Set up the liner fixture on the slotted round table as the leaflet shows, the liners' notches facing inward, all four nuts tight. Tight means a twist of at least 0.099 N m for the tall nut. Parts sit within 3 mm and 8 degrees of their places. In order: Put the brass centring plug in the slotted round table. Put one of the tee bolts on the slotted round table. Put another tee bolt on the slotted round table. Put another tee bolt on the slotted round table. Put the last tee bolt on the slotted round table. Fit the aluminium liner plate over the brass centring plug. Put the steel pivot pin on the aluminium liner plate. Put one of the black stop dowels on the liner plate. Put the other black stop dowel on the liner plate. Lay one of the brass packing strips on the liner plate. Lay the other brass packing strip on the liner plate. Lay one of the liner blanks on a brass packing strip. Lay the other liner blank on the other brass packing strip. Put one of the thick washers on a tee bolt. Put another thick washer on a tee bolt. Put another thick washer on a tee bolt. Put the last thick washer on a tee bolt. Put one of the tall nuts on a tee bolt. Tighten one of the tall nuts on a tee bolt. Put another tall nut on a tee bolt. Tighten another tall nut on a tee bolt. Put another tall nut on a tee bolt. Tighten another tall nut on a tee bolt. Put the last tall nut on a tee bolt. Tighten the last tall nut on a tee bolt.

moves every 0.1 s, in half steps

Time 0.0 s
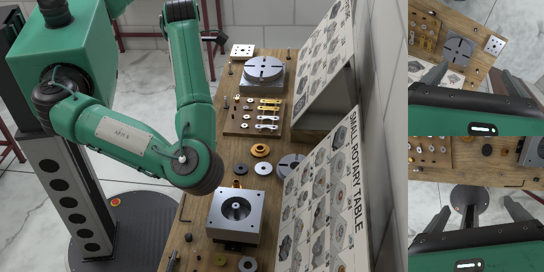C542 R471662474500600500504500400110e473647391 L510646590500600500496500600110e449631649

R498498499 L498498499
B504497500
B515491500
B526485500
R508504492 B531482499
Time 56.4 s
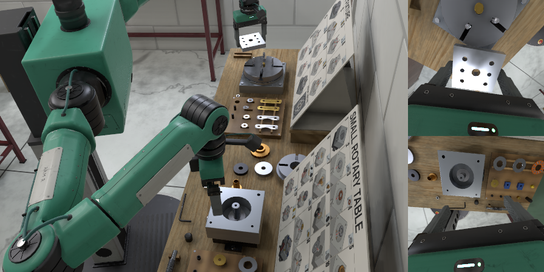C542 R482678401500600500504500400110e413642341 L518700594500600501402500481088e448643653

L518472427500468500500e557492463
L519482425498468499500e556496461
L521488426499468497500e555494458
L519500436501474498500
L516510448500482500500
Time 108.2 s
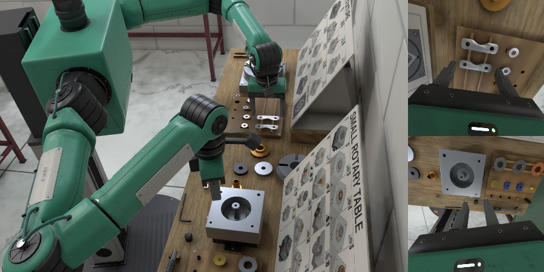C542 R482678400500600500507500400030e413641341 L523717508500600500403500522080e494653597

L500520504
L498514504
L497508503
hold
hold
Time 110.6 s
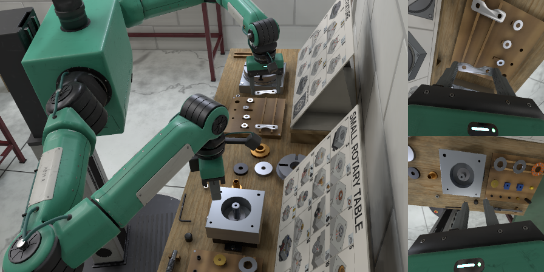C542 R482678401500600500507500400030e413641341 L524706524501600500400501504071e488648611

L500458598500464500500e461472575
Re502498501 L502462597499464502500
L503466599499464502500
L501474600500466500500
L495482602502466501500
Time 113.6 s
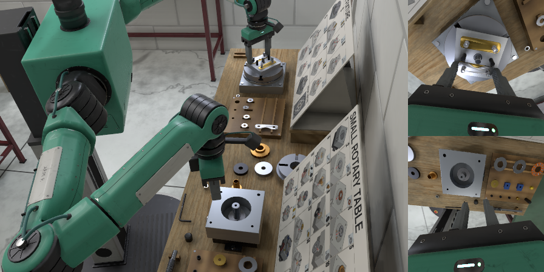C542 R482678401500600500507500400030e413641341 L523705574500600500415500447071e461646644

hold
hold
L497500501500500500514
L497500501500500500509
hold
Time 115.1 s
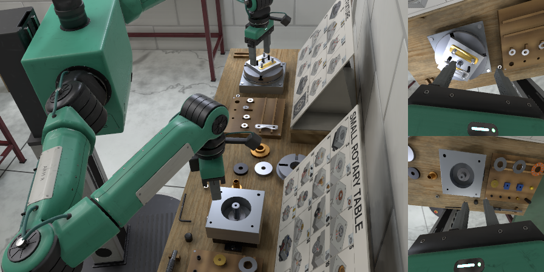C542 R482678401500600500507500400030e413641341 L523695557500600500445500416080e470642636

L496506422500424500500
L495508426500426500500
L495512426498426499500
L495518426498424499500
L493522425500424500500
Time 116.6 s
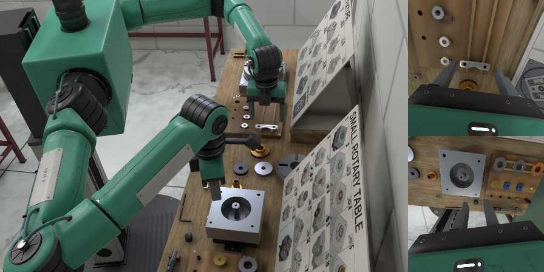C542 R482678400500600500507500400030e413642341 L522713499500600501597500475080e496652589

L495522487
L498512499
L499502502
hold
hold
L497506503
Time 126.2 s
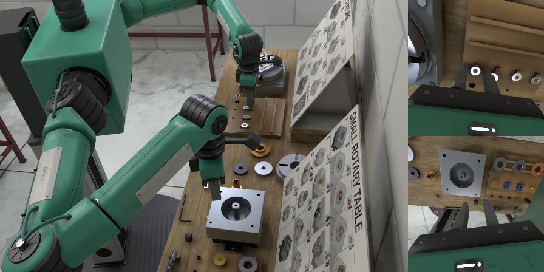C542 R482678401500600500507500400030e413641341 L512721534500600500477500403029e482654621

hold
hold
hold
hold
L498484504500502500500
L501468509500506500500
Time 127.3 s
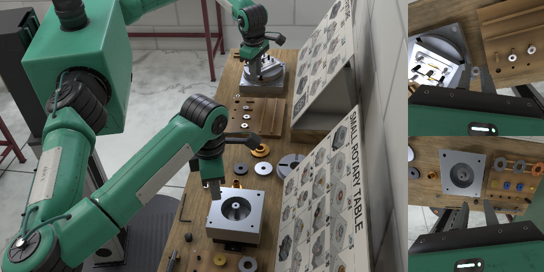C542 R482678401500600500507500400030e413641341 L518705547501600500439501421020e476646630

L536454570500560500500e475474533
L529470558500546500500e480482522
L521486544500530500500e484494517
L511504524500514500500e495504507
L505512509e503506499
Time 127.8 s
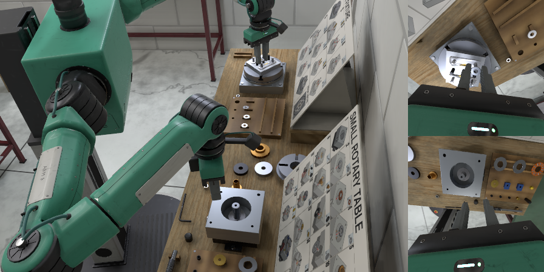C542 R482678401500600500507500400030e413641341 L525699560500600500415500447020e470642636

hold
hold
L497498501501502498500
hold
L499500502500500500500
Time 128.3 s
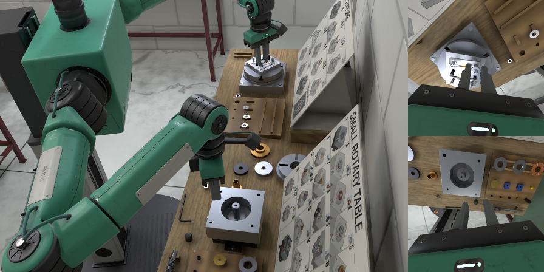C542 R482678401500600500507500400030e413641341 L525700560501600500415501448020e470642636

hold
hold
L498500499
L500504500
L499506502
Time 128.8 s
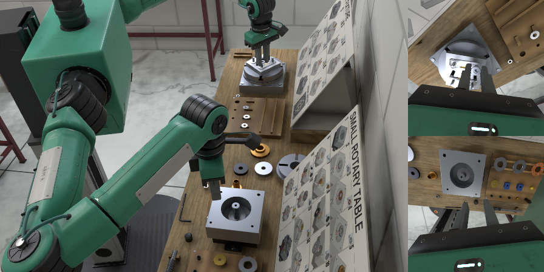C542 R482678401500600500507500400030e413641341 L525701560501600500415501448020e470643636

L498506504
L497506503
L497508503
L497512501
L499498502
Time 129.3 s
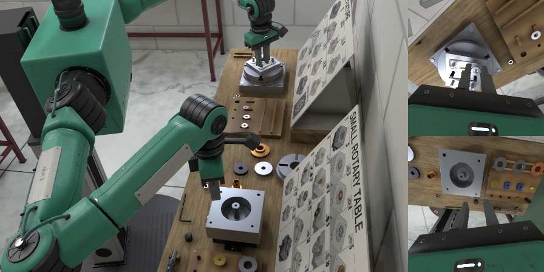C542 R482678400500600500507500400030e413641341 L525702560501600500415501448020e470643636

hold
hold
hold
hold
hold
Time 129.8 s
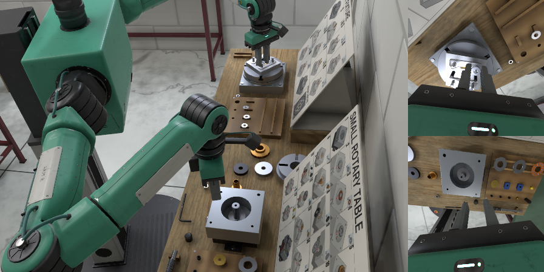C542 R482678401500600500507500400030e413641341 L525701560501600500415501448020e470643636

L497500501499500497500
L496500500496500489500
L496502498494498489500
L497506501
L497510501499500497500
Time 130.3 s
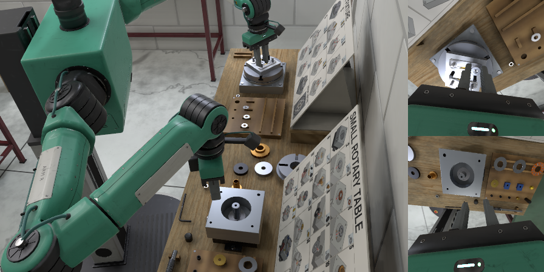C542 R482678401500600500507500400030e413641341 L525701560507600498415504447020e468644638

L499500502500500500500
L500496500
hold
hold
hold
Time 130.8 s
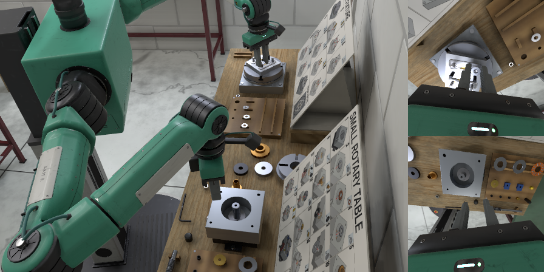C542 R482678401500600500507500400030e413641341 L525702560506600498415504447020e468644638

hold
hold
hold
hold
L500502500
L500508500
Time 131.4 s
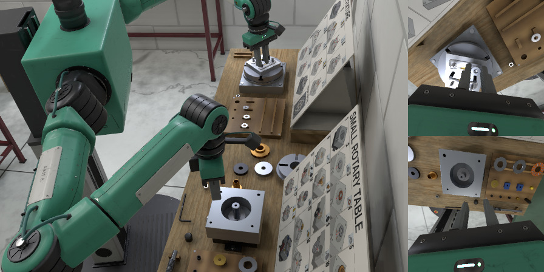C542 R482678401500600500507500400030e413641341 L525702560506600498415504447020e468644638

L498510499
L498508499
L498508499
L500508500
hold
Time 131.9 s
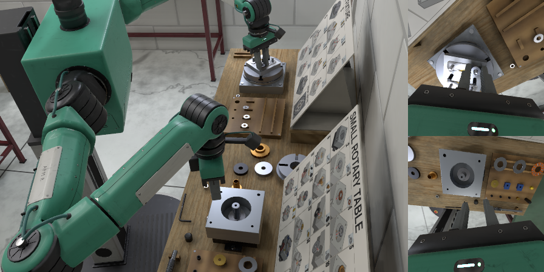C542 R482678401500600500507500400030e413641341 L525704560506600498415504447020e469645637

hold
L500500500499500497514
L500500500499500497509
L497498501500500500500
L496482500
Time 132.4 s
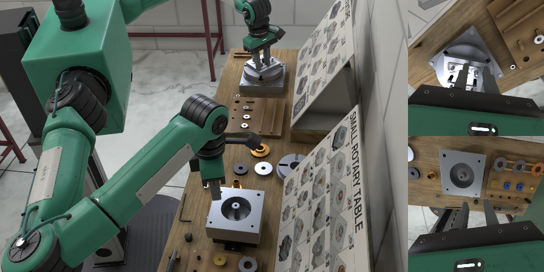C542 R482678401500600500507500400030e413641341 L525705560507600498415505447029e469645637

L494464498
L492454492500496500500
L489456485500490500500
L475480461501476503505
L463514439501460503500
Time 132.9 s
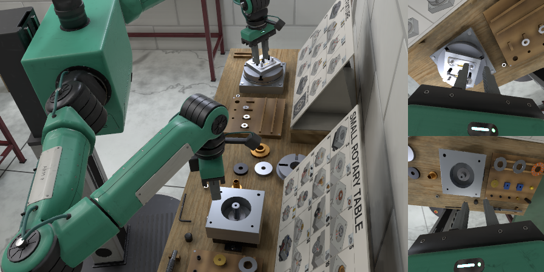C542 R482678401500600500507500400030e413641341 L524696557507600498418504442029e471642635

L455538422500448504496
L454546415500442504500e547516442
L454550415499440506500e546520437
Re502496501 L455550422498442506500e539532440
L460548435498452504500
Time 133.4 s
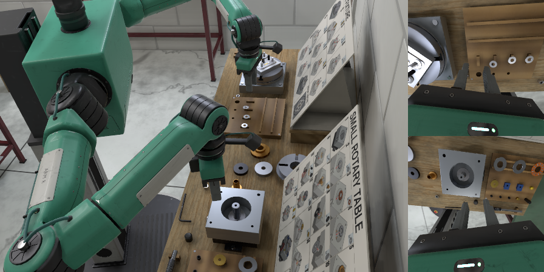C542 R482678400500600500507500400030e413642341 L513707535502600501456502410030e482648621

L469544450499464502500
L479534472499480502500
L488522486
L494510498498498499500
hold
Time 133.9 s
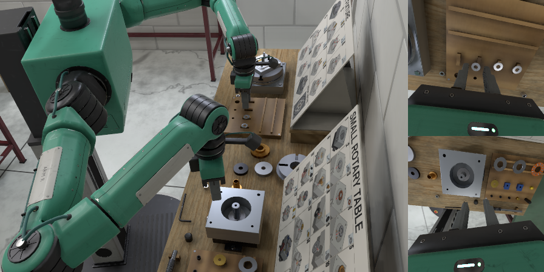C542 R482678401500600500507500400030e413641341 L508716525500600501477501403030e486653615

hold
hold
L496508500
L494516499
L496516500
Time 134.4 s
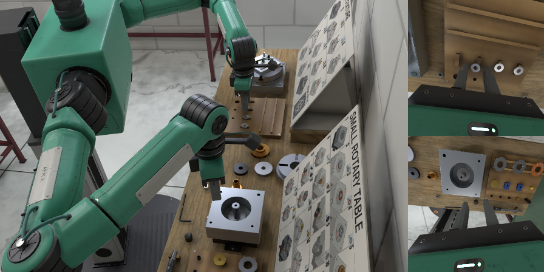C542 R482678400500600500507500400030e413641341 L507718525500600500477500403030e485654615

L497512503
hold
hold
L499498502
L499498502500500500470
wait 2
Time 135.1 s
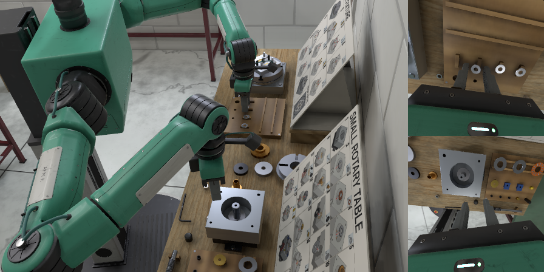C542 R482678401500600500507500400030e413641341 L507720525500600500477500403030e485655615

hold
hold
hold
L497504501
hold
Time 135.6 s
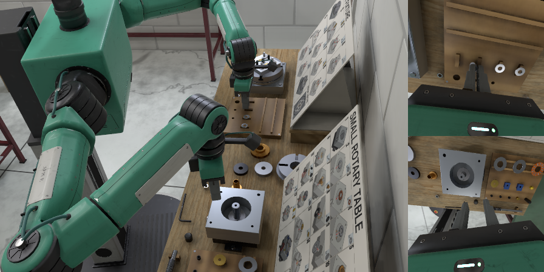C542 R482678401500600500507500400030e413641341 L507719525500600501477501403004e485655615

hold
hold
L499498502
hold
hold
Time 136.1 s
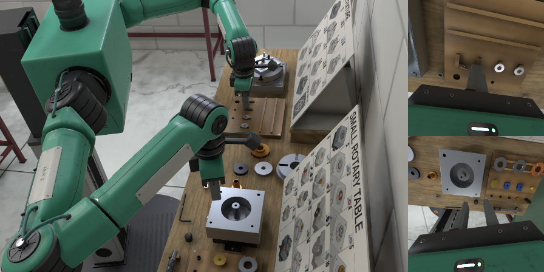C542 R482678401500600500507500400030e413641341 L507719525500600500477500403000e485654615

hold
hold
hold
L497498501500500500530
hold
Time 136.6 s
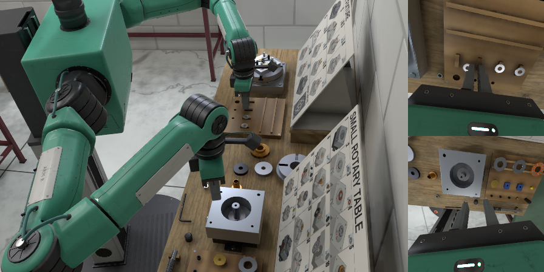C542 R482678401500600500507500400030e413641341 L507719525500600500477500403019e485655615

hold
hold
hold
L497492501
L497486501
L497484501
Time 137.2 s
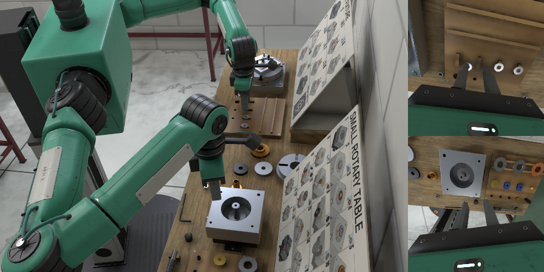C542 R482678401500600500507500400030e413641341 L507718525500600500477500403030e486654615

L498486504
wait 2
L497498501
L497498501
L497498501500504500500
L498496504500522500500
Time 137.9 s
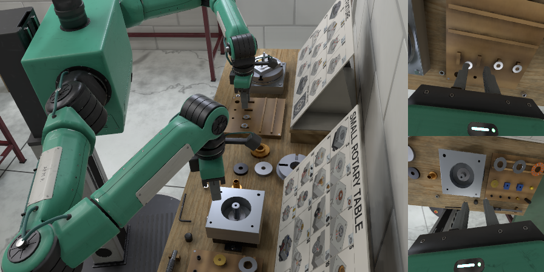C542 R482678401500600500507500400030e413641341 L507716525500600500476500403030e486653615

L500492504500544500500
L499492508498558499500
L496496509498564499500
L496500509500566500500
L499502508500568500500
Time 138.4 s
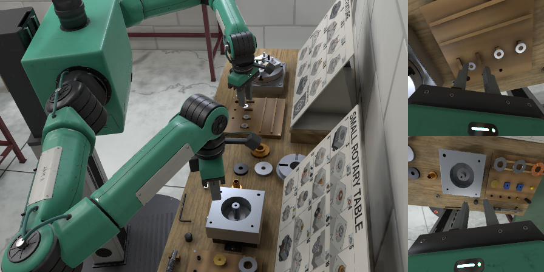C542 R482678401500600500507500400030e413641341 L507715526500600500431500427030e485652616

L499502508500568500500e498492504
L498502510500568500500e498492504
L497502507498566499500e498492506
L498506506498564499500
L498508506500552500500
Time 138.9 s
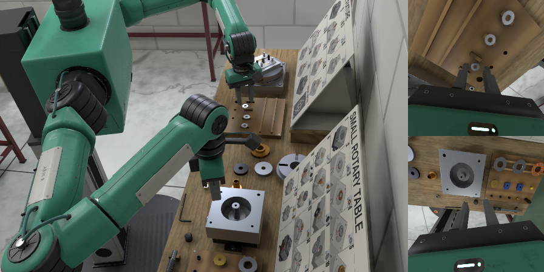C542 R482678401500600500507500400030e413641341 L507717528500600499402500481030e484650618

L497510507500534500500
L498506506500516500500
L498502504
hold
hold
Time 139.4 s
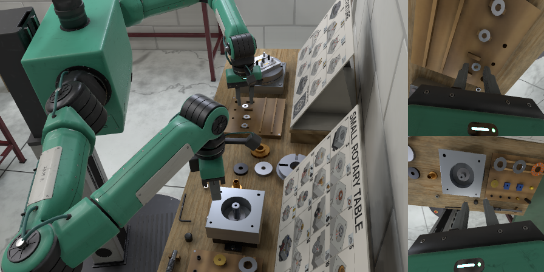C542 R482678401500600500507500400030e413641341 L507718529500600500400500497030e484650618

L497508501
L497518501
L497520501
L497514501
hold
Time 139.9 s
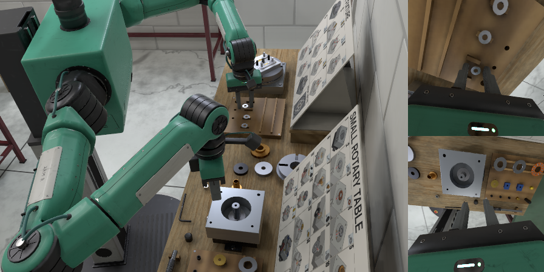C542 R482678401500600500507500400030e413641341 L506722529500600500400500497030e484653618

hold
L497502501500500500470
hold
hold
hold
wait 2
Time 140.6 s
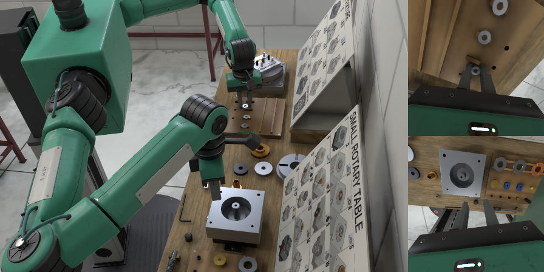C542 R482678401500600500507500400030e413641341 L506722528500600500400500497018e484653618

L498484504
L499468508
L506450527498492499500
L512440549500484500500
L518436571500474500500
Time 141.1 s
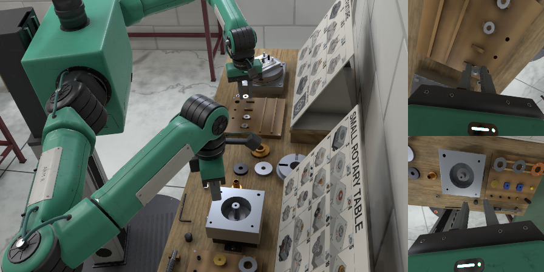C542 R482678400500600500507500400030e413641341 L508713534500600500400500491018e481648623

L521436583500468500500
L526440592500466500500
Re506498501 L528446592500466500500e452470556
L529454591500466500500
L526462587502468501500
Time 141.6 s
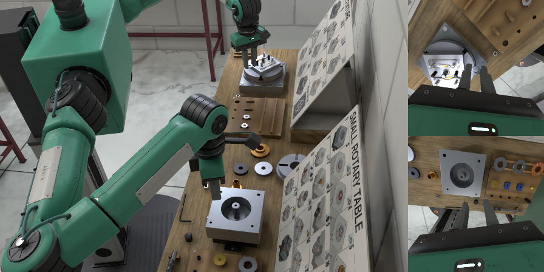C542 R482678401500600500507500400030e413641341 L515698557500600499408500461018e468640638

L522482577502474501500
L518504560500482500500
L511518535500490500500
L503520514
L499512502501500498500
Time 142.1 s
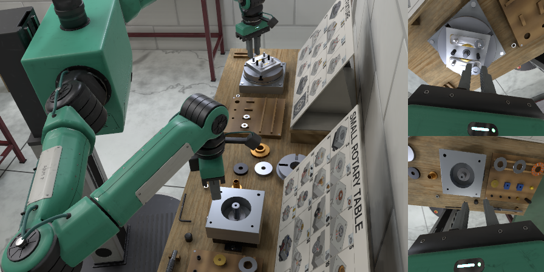C542 R482678401500600500507500400030e413641341 L518699570500600499415499448018e461641644

hold
hold
hold
hold
L497502501
L499504502
